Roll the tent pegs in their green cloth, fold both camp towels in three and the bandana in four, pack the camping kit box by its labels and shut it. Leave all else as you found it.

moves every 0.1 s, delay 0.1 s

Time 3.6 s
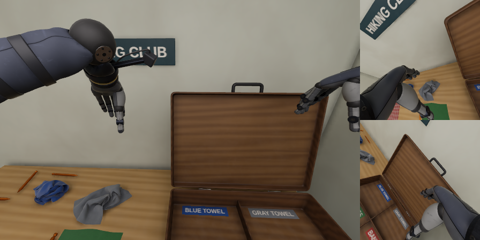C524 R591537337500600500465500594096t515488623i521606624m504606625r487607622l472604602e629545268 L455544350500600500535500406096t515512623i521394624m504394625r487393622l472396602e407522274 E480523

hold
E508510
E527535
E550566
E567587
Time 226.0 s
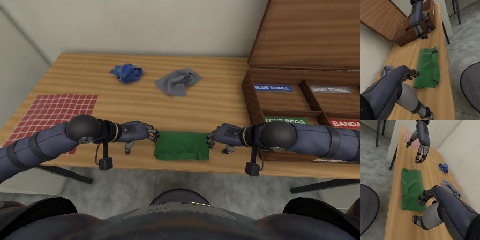C558 R533630300500600500415500553030t515524625i524569626m506569625r490540566l478539559e630567266 L464630302500600500412500453096t515512623i521398625m504394626r487394622l472397603e371587256 E500558

Rt499485502i500517502m500512502r500498512l501498505
Rt500473500i498528500m499524501r498508537l501500526
Rt500470498i497528498m498531500r496542553l497524546
Rt501478496i498516497m498524498r495567539l492559538
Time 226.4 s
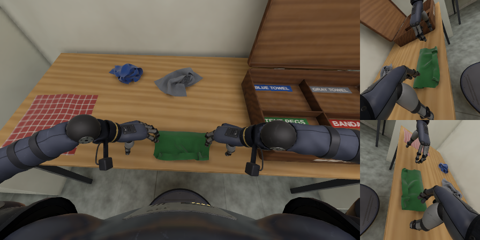C558 R533630300500600500415500553082t515499625i522597626m505593627r488550607l479541589e630567266 L464630302500600500412500453096t515512623i521398625m504394626r487393622l472395602e371587256 E500558

Rt500489498i499508498r499555515l492562514
Rr502524500l496535497
Rr502508498l500514494
R499500501500501501500t500504501i500493501m500496500r501499499l501497501 L501500501500499500500t500491502i500502500m500504500r500504500l500503502
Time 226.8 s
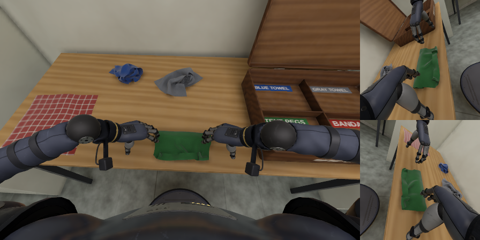C558 R533630300500600500415500553096t515488623i521606624m504606625r487604622l471601604e630567266 L464630302500600500412500453096t515512623i521398625m504394626r487393622l472395602e371587256 E500558

R496502505499507503500t500509501i500489501m500488500r500490499l501496502 L505502505499493498500i500510500m500512500r500512500l501509505
R493504509499514504500i500494500m500488500r500489500l500495502e496507506 L509504509498487496500t500492501r500512500
R492504511498517505500t500506500i500496500m500495500r500495500l500498501 L511504510497484495500t500495500i500502499m500504500r500505500l500503502
R491504511498517506500t500505500i500497500m500497500r500498500 L511504510498483494500i500500499m500503500r500503500l500503501
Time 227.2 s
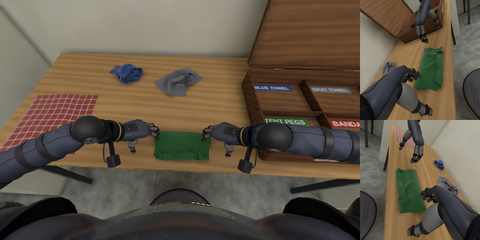C558 R531632303494600498426497567083t515497624i521596625m504594625r488594622l472595607e629570268 L467632306505600498421503439081t515502625i521407626m504405626r487405622l472403606e374592256 E500558

R491505511499517505500t500505501i500496500 L512505510498483494500i500499500m499500500r500502500
R491505510499517505500t500503500i500498500 L512505510498483495500t500497501i500503500m500502500
R491505510498517505500t500501500 L511504510498483495500t500498500i500501500m500502500
R491504511498516505500 L511504510498483495500t500497500i500501500m500501500e515519500
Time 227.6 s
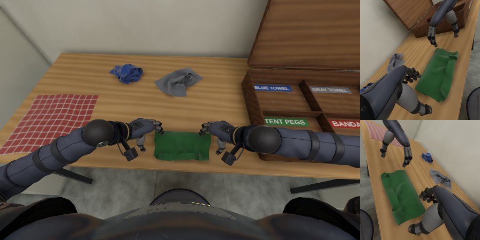C558 R526634308486599498446494584076t515502624i521592625m504593625r488593622l473594607e625578270 L472634310515599497440506420076t515499625i521408626m504407626r488407622l473409609e380601255 E500558

R491504511499516505500 L511505510498484495500t500493500i500503500m500501500
R491505511499517506500 L512504510498484495500t500501500i500499500
R491505510498517506500 L512504510498483495500i500499500
R491505510498517505500 L512505509498483495500
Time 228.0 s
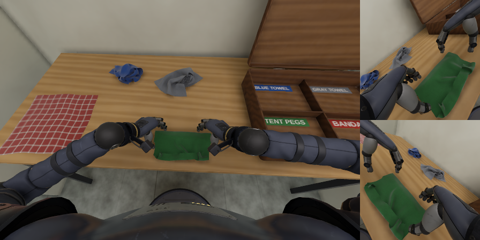C558 R522635313477597500469493595076t515502624i521592625m504593625r488593622l473594607e621586273 L478636315523597498462507408075t515498625i521408626m504407626r488407622l473409609e389610255 E500558

R491505510499517505500 L511505509498483495500
R490505510499516505500e484518507 L511505510498483495500
R490504510498516505500 L511505510498484495500
R492505510498516505500 L511505509498485496500
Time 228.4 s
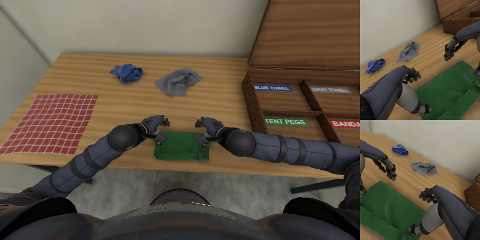C558 R517637318470595504495494600076t515502624i521592625m504593625r488593622l473594607e613594275 L483638319531595502487506401076t515499625i521408626m504407626r488407622l473409609e400619253 E500558

R495508506499510503500 L507508506499490497500
R498512503 L503512503
R499513502 L500513502
R500513502 L500513502
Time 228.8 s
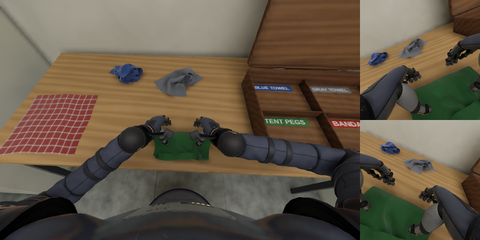C558 R516642320468594506504495600076t515502624i521592625m504593625r488593622l473594607e610599275 L485642321533594504496505400076t515499625i521408626m504407626r488407622l473409609e404622251 E500558

R501513502 L500513502
R501513502 L500512502
R500510501 L500510501
R500508500 L500508500
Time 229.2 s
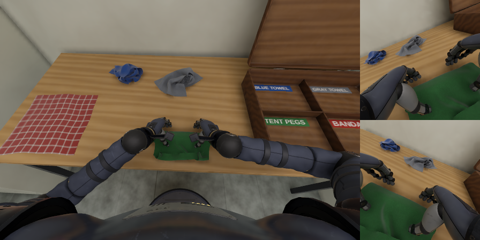C558 R516647321468594506504495600076t515502624i521592625m504593625r488593622l473594607e610600273 L485647322533594504496505400076t515499625i521408626m504407626r488407622l473409609e404622249 E500558

R500507500 L500507500
R500506500e500499501 L500506500
R500506500 L500506500
R500506500 L500506500
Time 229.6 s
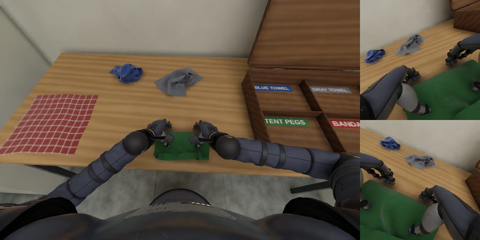C558 R516650321468594506504495600076t515502624i521592625m504593625r488593622l473594607e610600273 L485650322533594504496505400076t515499625i521408626m504407626r488407622l473409609e404623248 E500558

L500504500
R500501500
hold
hold
R500500500501500500500t500503500i500497500m500497500r500497500l500497501 L500500500501500500500t500499500i500502500m500503500r500503500l499503501
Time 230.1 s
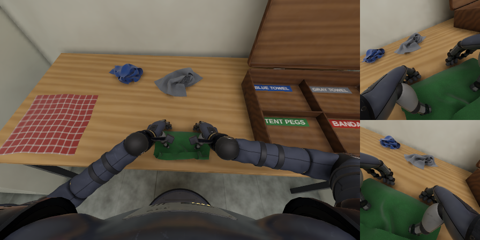C558 R516651321468594506504495600076t515502624i521592625m504593625r488593622l473594607e610601273 L485651322533594504496505400076t515499625i521408626m504407626r488407622l473409609e404623248 E500558

R500499500502500500500t500511500i500488500m500488500r500488500l500489502 L500500499502500500500t500491500i500511500m500511500r500512500l499512501
Rt500512500i500488500m500488500r500488500 Li500511500m500512500r500512500
R500500499t500511500i500488500m500488500r500488500l500487500 Lt500491500i500511500m500512500r500512500l500507499
Rt500510500i500488500m500488500r500488500l500489500 Lt500491500i500512500m500512500r500512500l500507499
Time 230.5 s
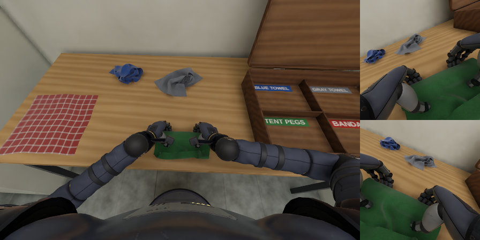C558 R516651321468594508504493600051t515513624i521579625m504580625r488580622l473581610e610601272 L485651322533594505496507400055t515490625i521420626m504420626r488420622l472422610e404623247 E500558

Rt500509500i500490500m500490500r500489500l500491500 Lt500491500i500511500m500511500r500511500l500503500
Rt500501500i500494500m500494500r500495500 Lt500491500i500506500m500506500r500505500l500504500
Rt500502499i500497499m500498499r500495500l500496500 Lt500499499m500502499r500506500l500505500
Rt500508499i500495499m500497499r500495500l500496500 Lt500493499i500505499m500504499r500506500l500507500
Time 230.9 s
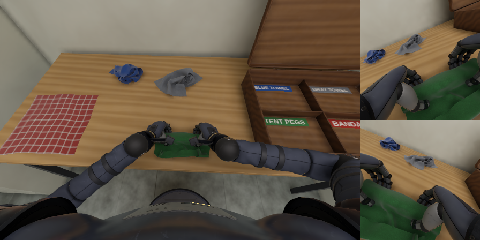C558 R516651321468594508504493600045t515513625i521573626m504574626r488571622l473571610e610601272 L485651322533594505496507400045t515488625i521428626m504426626r488428622l472428609e404623247 E500558

Rt501513499i500493499m500496499 Lt500488498i500508498m500506498r500507500
Rt501514498 L500501500t500486498i500508498r500503499l500503500
Rt501514498i499493499m500496499r500497499 Lm500506499r500504499
Rm500495499l500499500 Lt500486498l500502500
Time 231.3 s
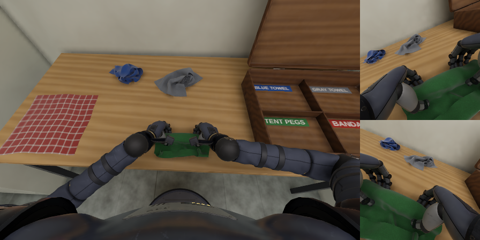C558 R516651321468594508504493600042t515515624i521571625m504573626r487569622l473569610e610601273 L485651322533594506496507400042t515487624i521432625m504427626r487431622l472433610e404623247 E500558

Rt500514498 Li499505499r500503499
Ri500493499l500499500
Rt500513498 Lt500487499m500507498
Rl500499500
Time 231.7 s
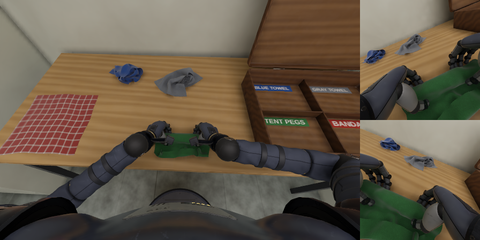C558 R516651321467594508504492600040t515516624i521570625m504572625r487569622l472568610e610601273 L485651322533594506496507400041t515486624i521432625m504427626r487433621l472434610e404623247 E500558

Rt500509499i500496499r500498500
Ri500496499r500499500l500499500
Li500505499l500501500
hold
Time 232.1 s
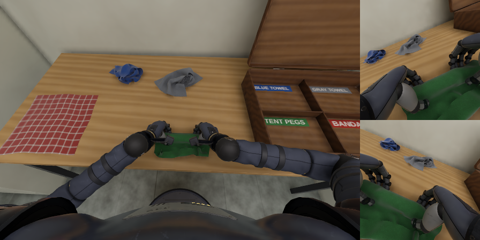C558 R516651321468594508504492600039t515517624i521568625m504572625r487568622l472567610e610601273 L485651322533594506496507400041t515486624i521433625m504427626r487433621l472435610e404623247 E500558

hold
hold
hold
hold
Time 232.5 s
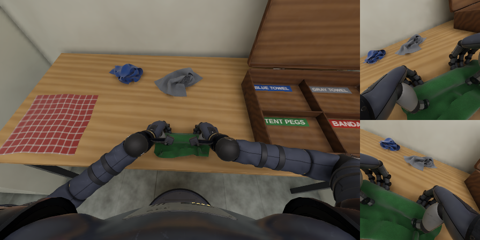C558 R516651321468594508504492600039t515516624i521568625m504572625r487568622l472566610e610601273 L485651322533594506496507400040t515486624i521433625m504427626r487433621l472435610e404623247 E500558

hold
Lt500490499i500503500r501500500
hold
hold
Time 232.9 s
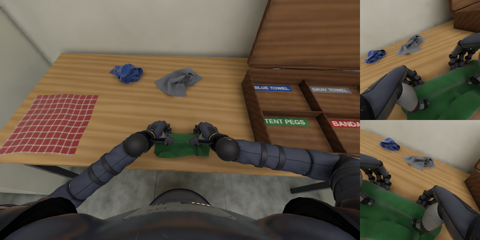C558 R516651321468594508504492600039t515516624i521568625m504572625r487568622l472566610e610601273 L485651322533594506496507400041t515486624i521433625m504427626r487432621l472435610e404623247 E500558

hold
Lt500488499i500505499
hold
Lt500490499i500504499
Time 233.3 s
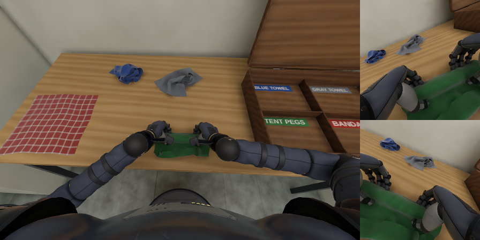C558 R516651321468594508504492600039t515516624i521568625m504572625r487569622l472566610e610601273 L485651322533594506496507400040t515486625i521433625m504428626r487432621l472435610e404623247 E500558

hold
hold
hold
hold
hold
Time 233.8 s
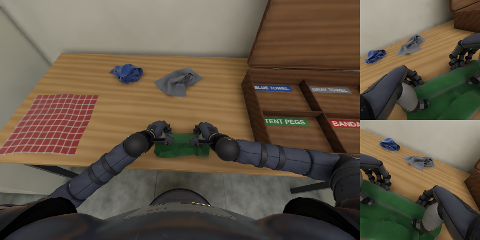C558 R516651321468594508504492600039t515516624i521568625m504572625r487569622l472566610e610601273 L485651322533594506496507400040t515486625i521433625m504428626r487432621l472435610e404623247 E500558

hold
hold
hold
hold
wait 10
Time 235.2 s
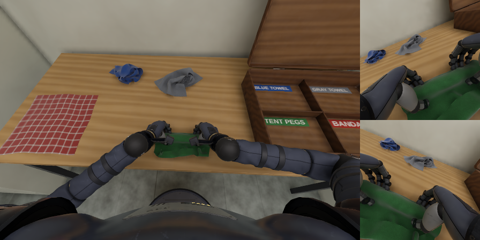C558 R516651321468594508504492600038t515517624i521568625m504572625r487569622l472566610e610601273 L485651322533594506496507400040t515486625i521433625m504428626r487432621l472435610e404623247 E500558

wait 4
R499502500 L501501500
R499501500 L501500500
L501500500
Lt500491499i499503500m500506499
Rt501507500 Lt500492499i499502500
Ri499498500 Ll500501500
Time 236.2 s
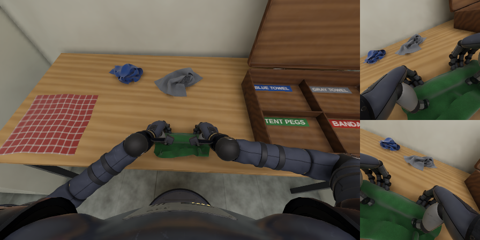C558 R516650321468594508504493600038t515517624i521567625m504572625r487569622l472566610e610601273 L485651322533594506496507400040t515486625i521434625m504428626r487432621l472435610e404623247 E500558

Rl500499500
hold
Ri500498500
hold
Rt500507499l500499500
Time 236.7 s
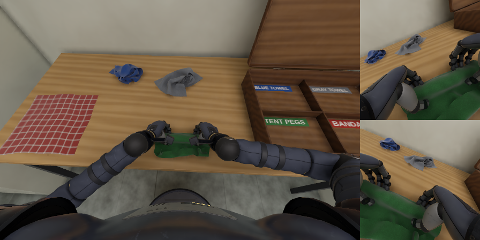C558 R516650321468594508504493600038t515517625i521567625m504572625r487568622l472566610e610601273 L485651322533594506496507400040t515486624i521434625m504428626r487432621l472436609e404623247 E500558

hold
hold
R500500500499500500500t501508499m500496499 L500499500499500500500t500491499
R499498500498500500500i500497499 L500497501i500503499
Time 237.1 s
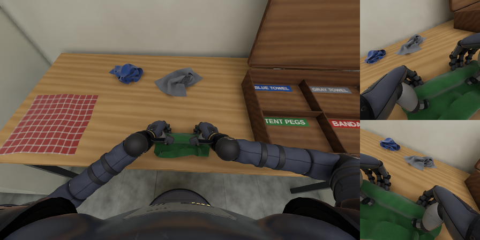C558 R516650321468594508504493600038t515517625i521567625m504572626r487568622l472565610e610601273 L485650322533594505496507400039t515486624i521434625m504428626r487432622l472436609e404623247 E500558

R499496501498500500500m500495499 L500495502498500500500t500492500i500502500
R500495501498500500500t500507499r500499500 L501495502498500500500t500493500r500501500
R500495501498500500500t500506499i500499500 L501494501498500500500m500505499l501501500
R500495502498500500500i500499500m500497500r500499500l500499500 L500495501t500494499i500502500m500505499l501502500
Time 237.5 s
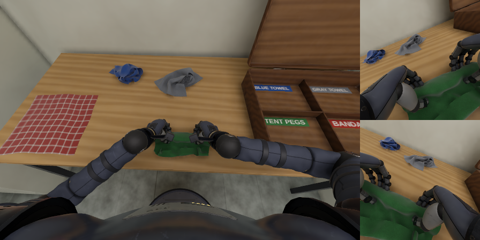C558 R516648321468595505504496600027t515524624i521564624m504568625r487567622l472565610e610600274 L485648322533594502496504400032t515481624i521436625m504431626r488432622l472437610e405622249 E500558

R500495502498500501500t500503500l500498500 L500495501498500500500t500495499m500505499r500501500l500503500
R500494501498500500500i500498500m500498500r500499500 L499495501i500502500m500504500
R500495501498500500500t500502500m500498500l500498500 L500495501498500500500t500497500i500502500l500502500
R500495501t500502500i500498500m500498500r500499500 L500495501498500501500m500502500
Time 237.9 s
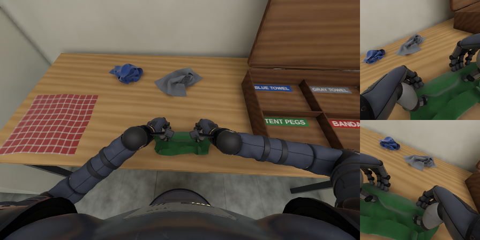C558 R516646321467595502504499600022t515527624i521562624m504565625r487566622l472563610e610599275 L485646323533594500496501400023t515476624i521438625m504437625r488433622l472440610e405622252 E500558

R500497501499500500500t500502500i500498500m500498500l500498500 Lt500497500i500502499m500502499r500501500l500502500
R500499500t500502500i500498500m500498500r500499500 Li500503500m500503500l500502500
Rt500502500i500498500l501498500 L500500500t500498500i500502500l500502500
Rt500499501i500503501m500501501r500498500l501504500 Lt500499501i500495501m500497501r500502500l500497500
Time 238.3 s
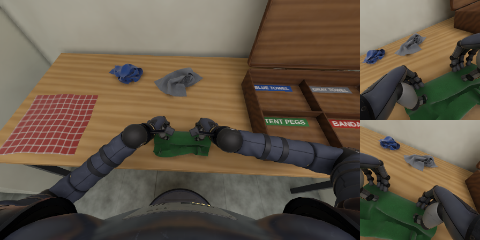C558 R516645321467595501504500600018t516529624i521560624m504563625r487565622l472560610e610598276 L485645323532595499496500400018t516474624i521441625m504440625r488434622l472442610e405622253 E500558

Rt499497501i500508501m500505501r500501500l500507500 Li500492500m500494500r500499500l500490500
R498497500500500498500t499489500i500516500m500513500r500511500l499515500 L493496500501505502500t499508500i500485500m500486500r500490500l500486500
R495493500500500496500t500482500i500521500m500518500r500515500l499520500 L485490500503511505500t499513500i500484500m500485500r500489500l500482500
R492491501500500495500t500477500i500523500m500523500r500520501l500521499 L481487501504514506500t500511500m500488500r500489500e471479511
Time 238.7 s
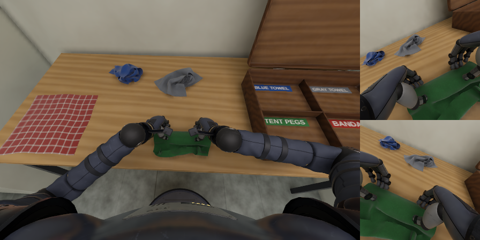C558 R515644321470595501504500600042t515519624i521576625m504575625r487574622l472576610e608599278 L482643323529596498488502401038t515480624i521426625m504426625r488426622l472427610e400619254 E500558

R492491500500500494500t500484500r500515500l501514499 L480487501504515506500l500491499
R493491500499500494500r500512499 L480487501504515506500
R493491500499500495500l501503499 L481487501504515507500
R492494500500500495500l500503499 L482492502503515506500
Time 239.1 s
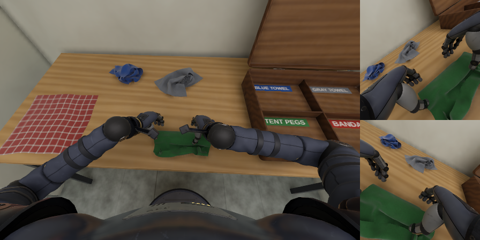C558 R512640322478598501504500600074t515503624i521591625m504591626r487591621l473591609e602600283 L473638323518598499465506406050t515486625i521421625m504420625r488420622l472418609e389609258 E500558

R491499500500500495500 L482497503502516504500
R490503500499500495500e485502512 L481501504501517503500
R490503500499500495500 L481501504501517503500
R490502500499500496500 L482501504502517503500
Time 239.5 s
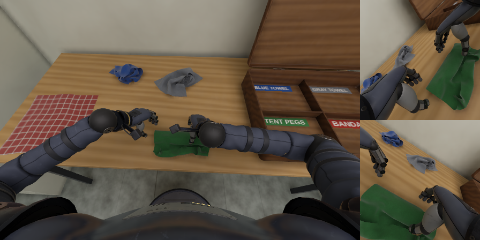C558 R508640321485599500504501600074t515502624i521591625m504591626r487592621l472593608e595601288 L465637325512599498443505418050t515486625i521421625m504420625r488420622l472418609e380599259 E500558

R491503500499500496500 L482501503502517503500
R491503500499500495500 L482500503501517504500
R490503500500500495500 L482501504501517504500
R489502500500500496500 L481501504502517503500
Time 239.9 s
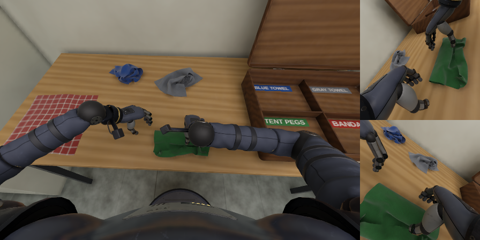C558 R504642321492600499504502600074t515502624i521591625m504591626r487592621l472593608e588603292 L456638326506600498423503436050t515486625i521421625m504420625r488420622l472418609e374590261 E500558

R490502500499500496500 L481501503502517503500
R491503500499500495500 L482501503502517504500
R491503500499500495500 L483501503501516504500
R493502500 L488500503501511502500
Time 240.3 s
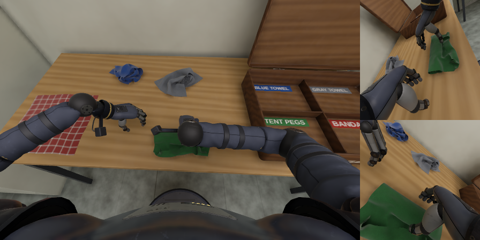C558 R500643321499600497504503600074t515502624i521591625m504591626r487592621l472593608e581604294 L448638328500600499410500457050t515486625i521421625m504420625r488420622l472418609e372586262 E500558

hold
hold
L501500499
hold
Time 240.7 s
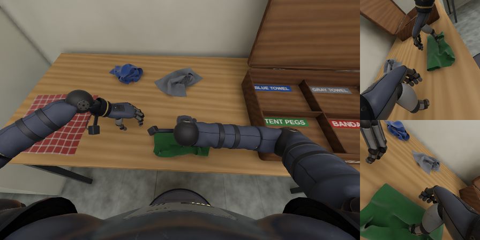C558 R500643321500600497504503600074t515502624i521591625m504591626r487592621l472593608e579605295 L447638328500600500408500461050t515486625i521421625m504420625r488420622l472418609e372585262 E500558

R500500500505498500500
R499500499511495500500
R498500497514494501500e506499499
R498500497515494501500
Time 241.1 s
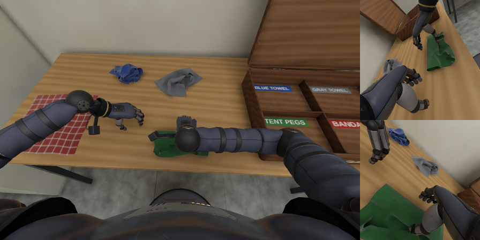C558 R499643321499599511498489599074t515502624i521591625m504591626r487592621l472593608e581604294 L447638328500600500408500461050t515486625i521421625m504420625r488420622l472418609e372585262 E500558

R499500498515495501500
R499500498514495501500
R498500498514494501500
R498501498514494500500
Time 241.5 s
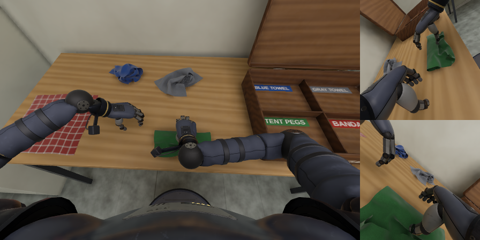C558 R498642321496595532490468594074t515502624i521591625m504591626r487592621l472593608e584605292 L447638328500600500408500461050t515486625i521421625m504420625r488420622l472418609e372585262 E500558

R499504498510496500500e502500498
R500506499e501500499
R500507500e500501499
R500507499
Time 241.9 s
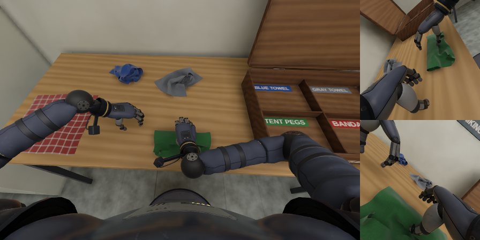C558 R498645321494591540487459590074t515502624i521591625m504591626r487592621l472593608e584605291 L447638328500600500408500461050t515486625i521421625m504420625r488420622l472418609e372585262 E500558

R500507499
R500507499
R500504497
R500501493
